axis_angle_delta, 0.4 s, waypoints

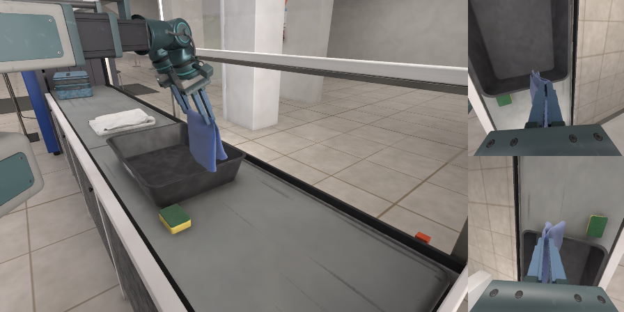R 584 -438 303, 25 -26 -93, -66 66 -36, 8. L 683 -340 303, 25 -26 -93, 66 -66 36, 4. Camera -139 -611 529, 90 13 -42, 13 -99 -1

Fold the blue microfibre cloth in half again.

right position: 6.8 6.4 0.0; rotation: 0.49 -0.81 0.33 0.2; gripper: 0.7
left position: 6.9 6.4 0.0; rotation: 0.06 -0.93 0.36 0.2; gripper: 0.4
